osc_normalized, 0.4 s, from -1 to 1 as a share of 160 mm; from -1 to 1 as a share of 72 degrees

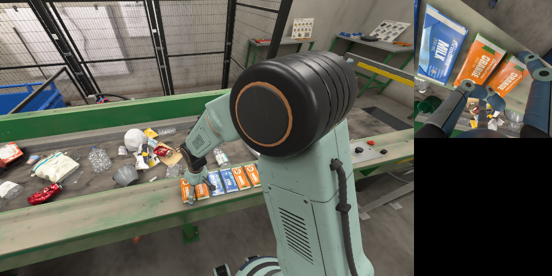R 367 164 16, 0 1 -100, -1 100 1, 101, tips 0 26 96, 66 37 146, -65 36 146. Base. Camera 51 192 639, 69 -16 -71, -22 -97 0

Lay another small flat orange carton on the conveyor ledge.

[0.000, 0.000, 0.000, 0.000, 0.000, 0.000, -0.58, 0.000, 0.000, 0.000, 0.079, 0.043, -0.020, -0.079, 0.041, -0.011, 0.000, 0.000, 0.000]
